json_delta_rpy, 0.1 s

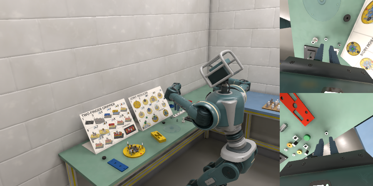R 365 -648 90, -1 -1 -100, -40 -92 1, 19. L 486 -106 119, 0 0 -100, 100 -1 0, 19. Base. Camera -553 1338 861, 68 -66 -31, -71 -70 -6

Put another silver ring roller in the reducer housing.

{"right": {"position": {"x": 0.3, "y": -0.4, "z": -4.5}}, "left": {"position": {"x": -0.4, "y": -0.3, "z": -6.5}}}
